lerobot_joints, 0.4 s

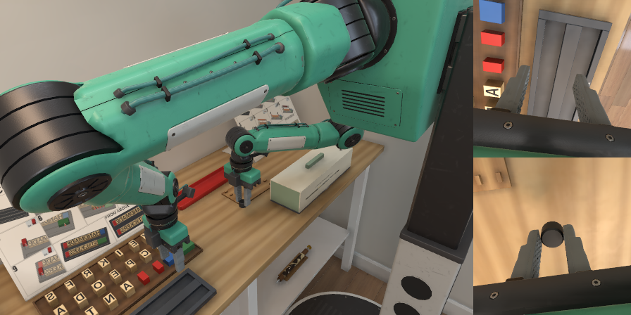R joints 21 -4 -64 88 18 -100 156, 384 129 82, 1 0 -100, -100 0 -1, 25. L joints 60 82 -109 118 58 -51 -41, 330 445 115, -1 0 -100, -100 0 1, 50. Torso joints 851. Base. Camera -172 723 694, 61 -63 -49, -74 -67 -5
{"right_j1.pos": 21.5, "right_j2.pos": -3.6, "right_j3.pos": -63.8, "right_j4.pos": 87.8, "right_j5.pos": 17.6, "right_j6.pos": -100.0, "right_j7.pos": 155.5, "right_grip.pos": 23, "left_j1.pos": 59.6, "left_j2.pos": 81.7, "left_j3.pos": -109.0, "left_j4.pos": 118.1, "left_j5.pos": 57.6, "left_j6.pos": -51.1, "left_j7.pos": -41.3, "left_grip.pos": 45, "t1.pos": 851.5, "forward.pos": 0.0, "left.pos": 0.0, "turn_left.pos": 0.0}

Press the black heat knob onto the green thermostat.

{"right_j1.pos": 19.0, "right_j2.pos": 7.5, "right_j3.pos": -60.3, "right_j4.pos": 106.5, "right_j5.pos": 21.0, "right_j6.pos": -108.5, "right_j7.pos": 155.3, "right_grip.pos": 22, "left_j1.pos": 59.6, "left_j2.pos": 81.8, "left_j3.pos": -109.0, "left_j4.pos": 118.0, "left_j5.pos": 57.7, "left_j6.pos": -51.1, "left_j7.pos": -41.5, "left_grip.pos": 45, "t1.pos": 850.9, "forward.pos": 0.0, "left.pos": -0.1, "turn_left.pos": 0.0}
